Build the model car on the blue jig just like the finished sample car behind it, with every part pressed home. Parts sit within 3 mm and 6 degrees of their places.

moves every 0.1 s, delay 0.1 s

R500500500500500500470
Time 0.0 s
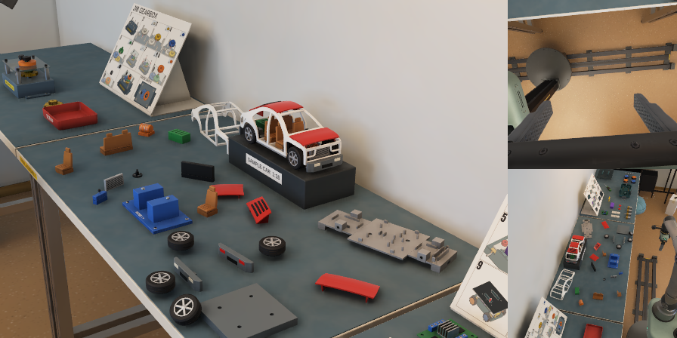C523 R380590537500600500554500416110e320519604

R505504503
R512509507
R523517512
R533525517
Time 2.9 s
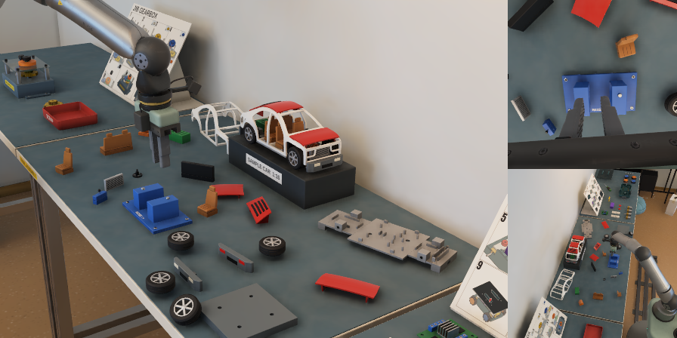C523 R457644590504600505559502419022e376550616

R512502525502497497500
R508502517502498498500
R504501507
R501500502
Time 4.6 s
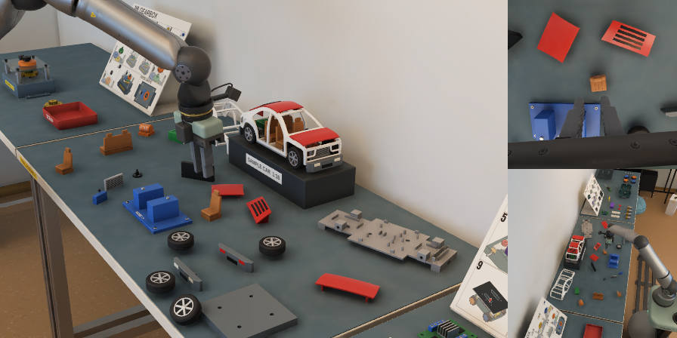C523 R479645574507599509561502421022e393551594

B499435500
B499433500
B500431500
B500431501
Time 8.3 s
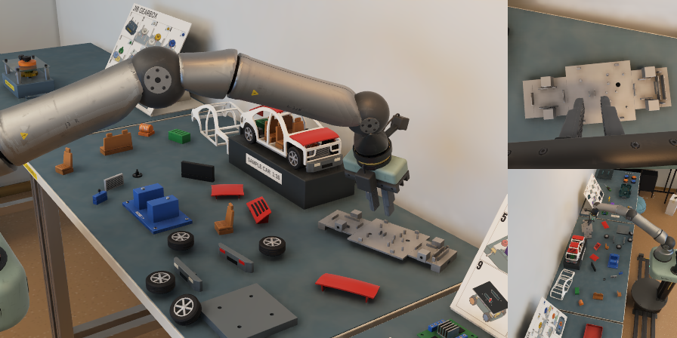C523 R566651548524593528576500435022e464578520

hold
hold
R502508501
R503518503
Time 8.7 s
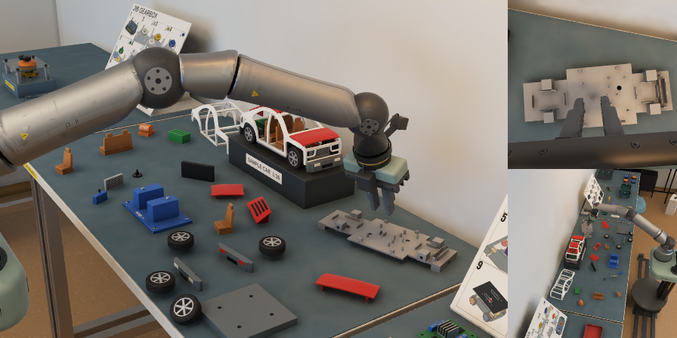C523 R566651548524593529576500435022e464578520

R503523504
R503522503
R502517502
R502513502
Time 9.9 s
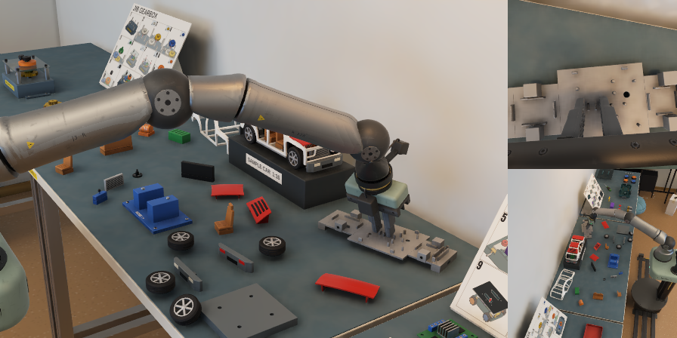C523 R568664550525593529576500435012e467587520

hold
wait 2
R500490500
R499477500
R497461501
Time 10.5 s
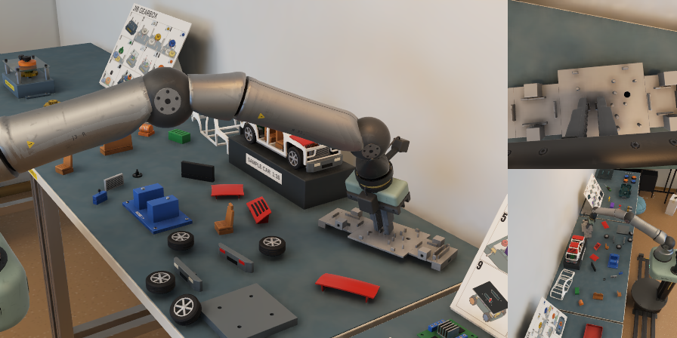C523 R568662550524593529576500435012e467586520

R492454502e488472505
R479458506500501500500
R464468510500503500500
R453481513500503501500
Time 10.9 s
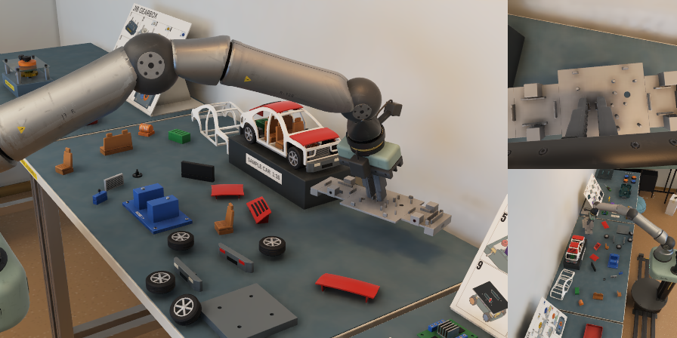C523 R561644552525592529575500434012e461573522

R446493515500503501500
R443499516499504501500
R443500516499504501500
R443501515500504501500
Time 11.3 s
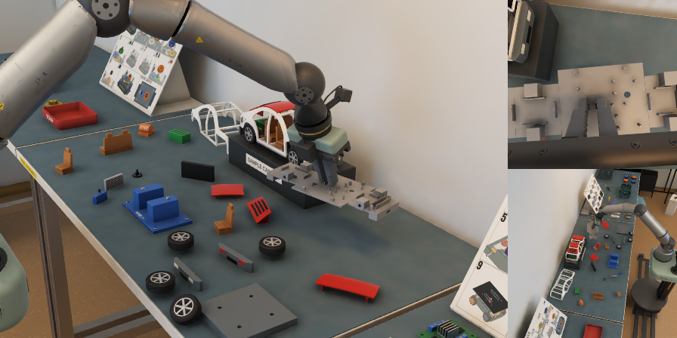C523 R537641558526593527571500430012e443550527

R443501515500504500500
R443500515500504500500
R444501516499504501500
R444501515499504501500
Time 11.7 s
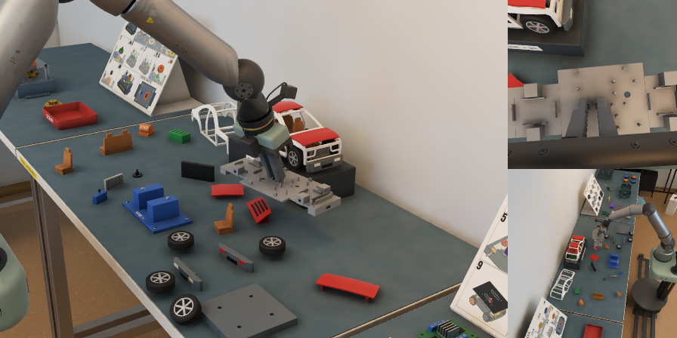C523 R512642565528593525566500425012e426537529

R443500516500504500500
R444500516500504500500
R444501516500504501500
R444501516500504501500
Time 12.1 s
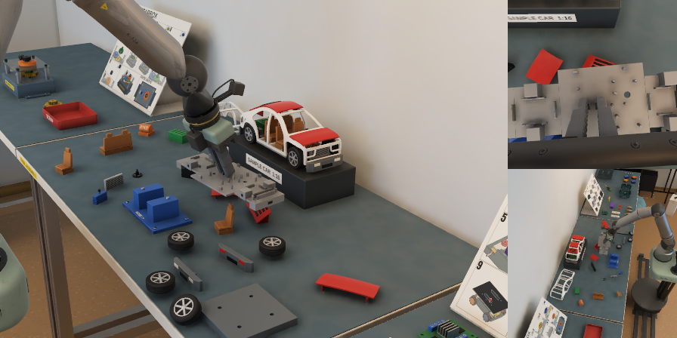C523 R486642572530593523561500421012e409529529

R444501515500504500500
R444502515500504500500e463493504
R447505515500504500500
R456511513
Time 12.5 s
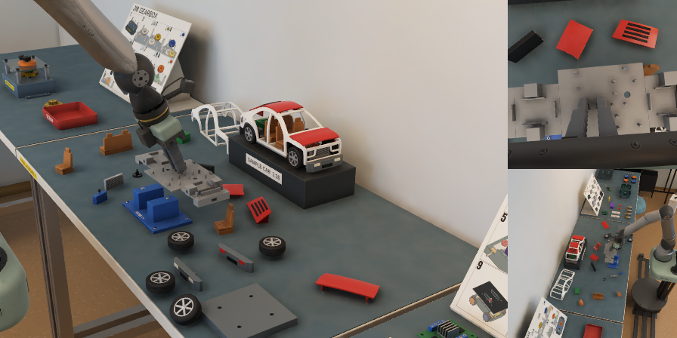C523 R459643580531593521555500417012e389524531

R468516509500502500500
R483517505
R493515502
R499508500
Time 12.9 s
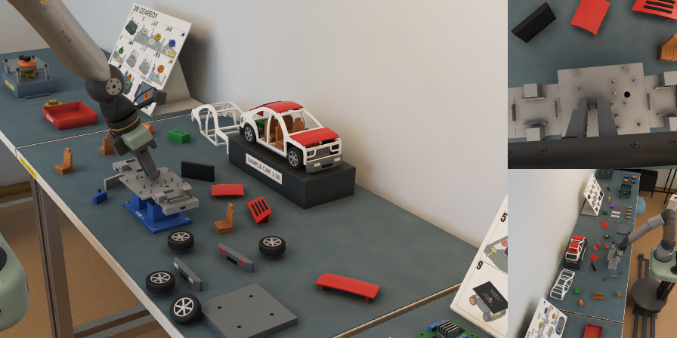C523 R450650582532593520554500416012e386525534

hold
hold
R500505500
R500509500
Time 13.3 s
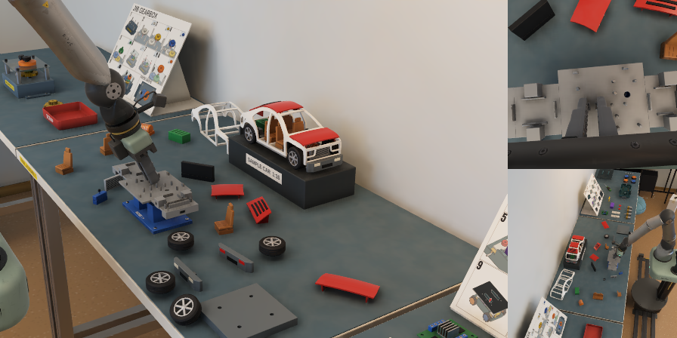C523 R450651582532593520554500416012e387526536

R500510500
R500509500
R500509500
R499510500
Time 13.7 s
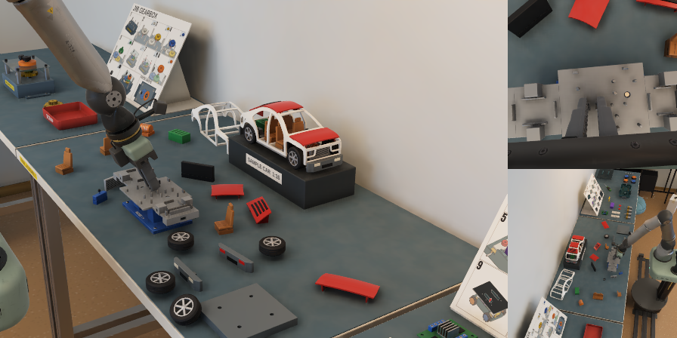C523 R450655582532593521554500416012e389527538

hold
hold
R499505500
R499501500
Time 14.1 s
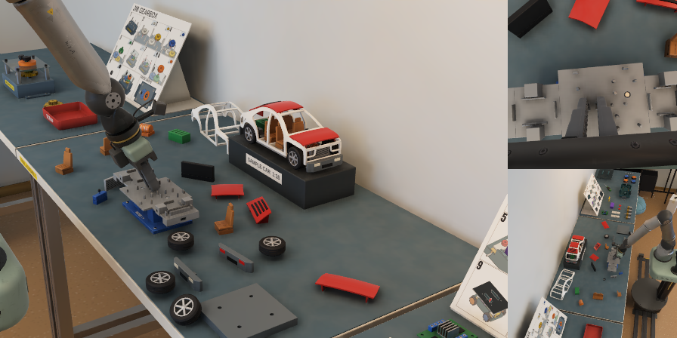C523 R450655582532592521554500416012e389527538

R499500500
hold
hold
R499501500499500500510
R499501500499500500506
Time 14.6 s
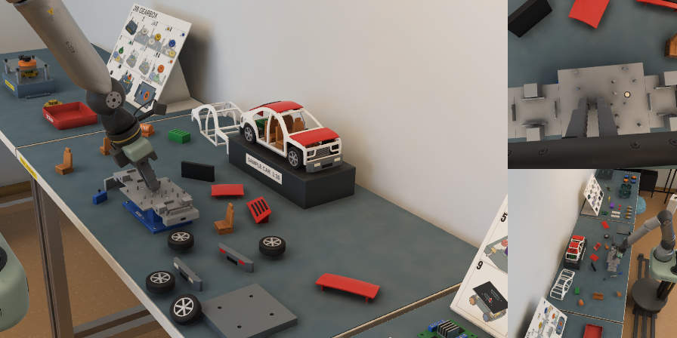C523 R450655582532592521554500416012e389527538

R500500500
hold
R501494500
R500486501
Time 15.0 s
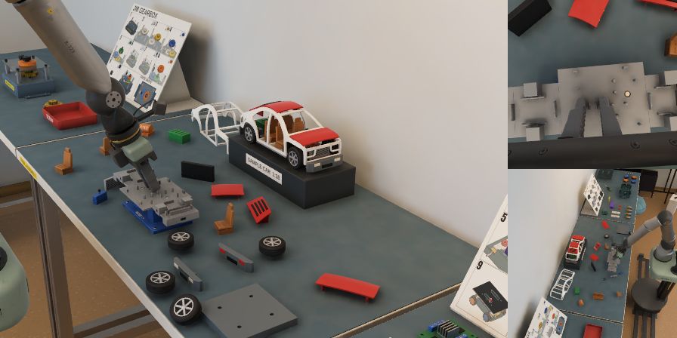C523 R450655582532593520554499416018e389527539

R501481508499498501500
R503481521497495502500
R507487536494491503528
R508496548492488504500
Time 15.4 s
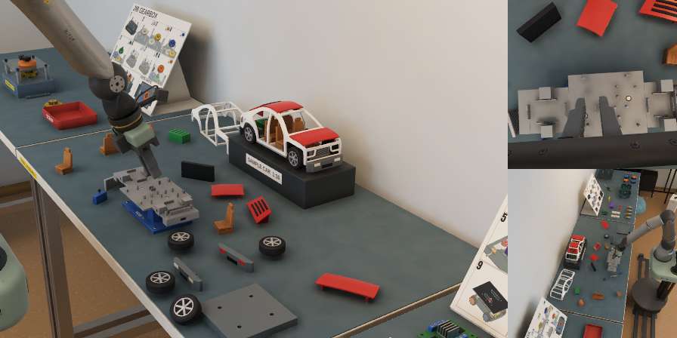C523 R451647589529594518558498419018e386527540

R509503555492486506500
R509506557492486506500
R509507556493486506500
R509507557493485506500
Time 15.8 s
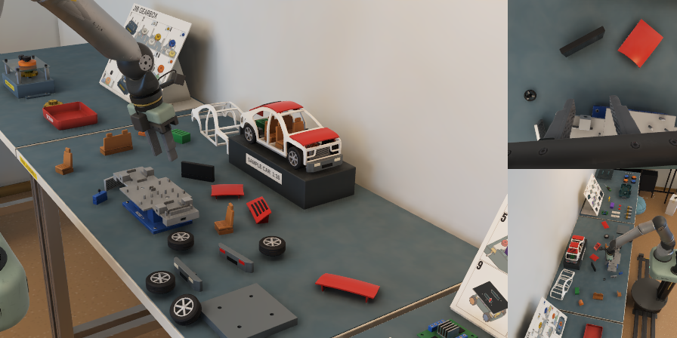C523 R454648610519597512572494431046e392536552

R510506556494485506500
R509506556495486507500e523545535
R508506551496487506500
R507505543496489505500
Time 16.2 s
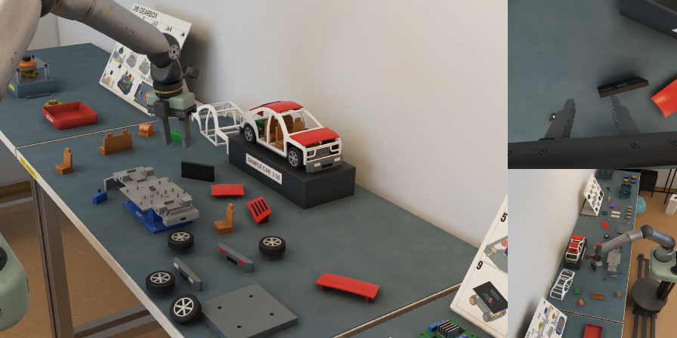C523 R458651635507600504586496450046e402553569

R506503532498492504500
R504502522499494503500
R502501513
R501500506500499500500
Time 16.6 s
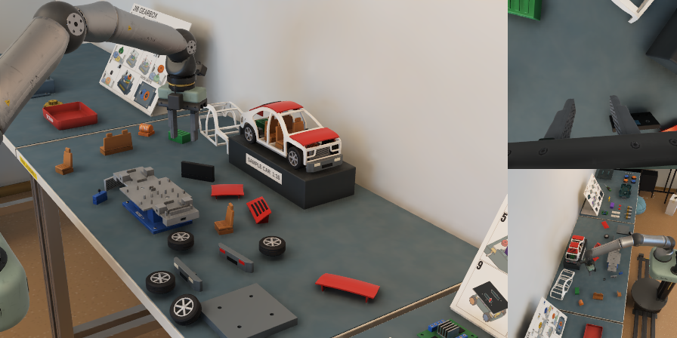C523 R460653649500600500592500462046e411571578

hold
hold
hold
R500500500
B500501500
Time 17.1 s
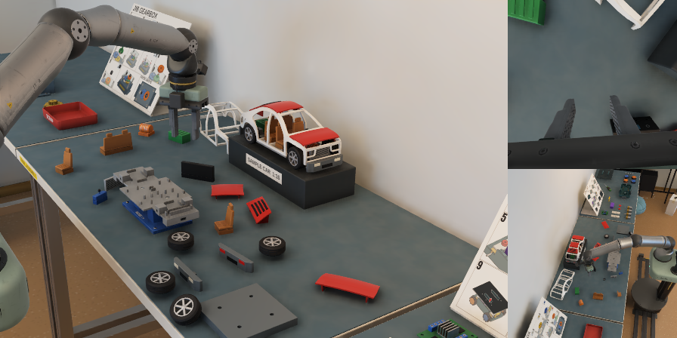C523 R461653651500600500593500463046e411573578

B500507500
B500519500
B500532500
B500544500
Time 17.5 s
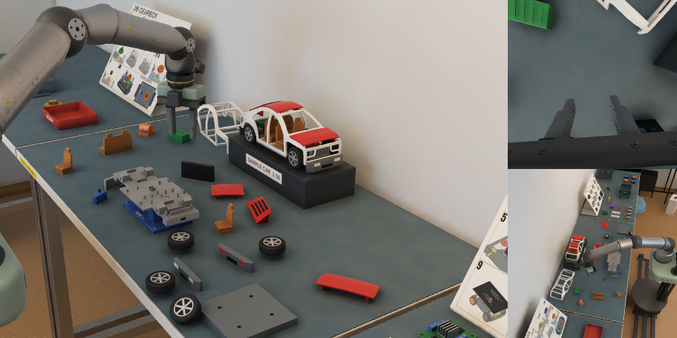C523 R457653657500600500593500463046e407572585

B500552499
B501558499
B501561500
B500561500
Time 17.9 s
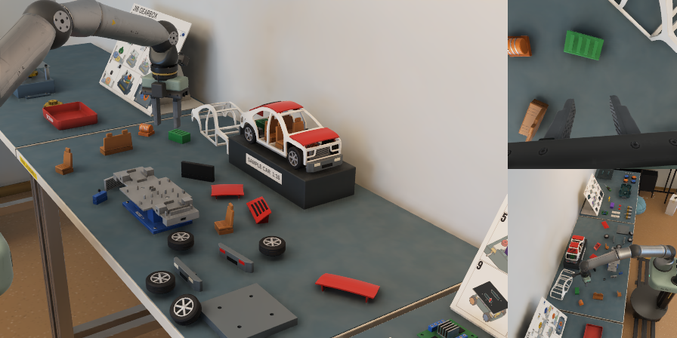C523 R445653675500600500593500463046e398572600

B500557500
B500551499
B500543499
B500532500
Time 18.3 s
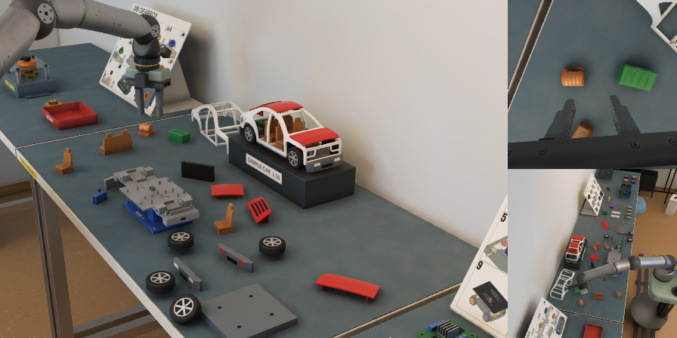C523 R432653696500600500593500462046e384573621

B500519500
hold
hold
hold
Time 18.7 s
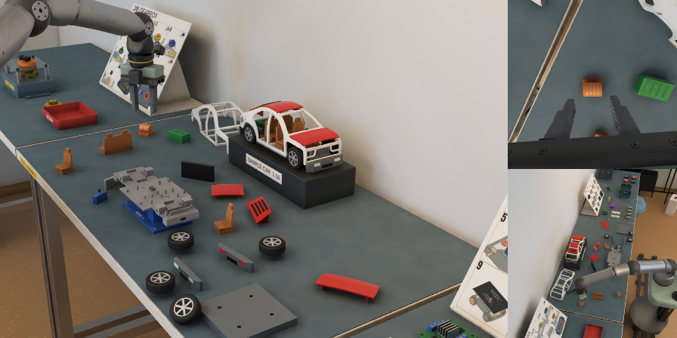C523 R428653702500600500593500462046e379573629

hold
hold
hold
R500510502500504500500
R499520503500507500500
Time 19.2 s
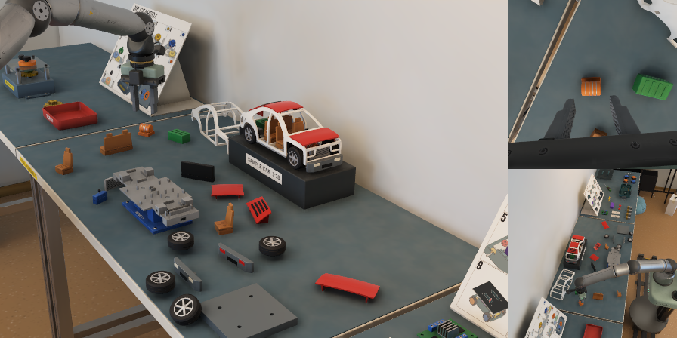C523 R428653702500600500593500462046e379573629

R499524502
R500523500
R500518500
R500513500
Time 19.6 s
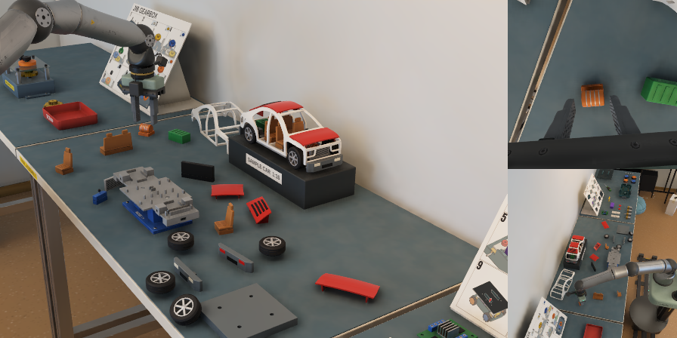C523 R428662702500600500590500457046e379577631

R500508500
R500505500
hold
R500501500
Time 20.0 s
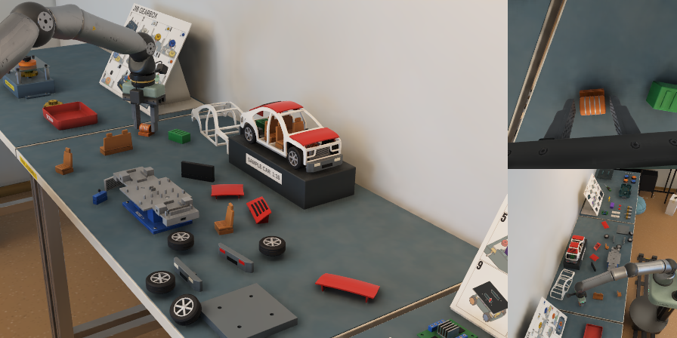C523 R428666702500600500590500457046e380579632

R500501500500501500460
R500500500500501500460
R500500500500500500469
hold
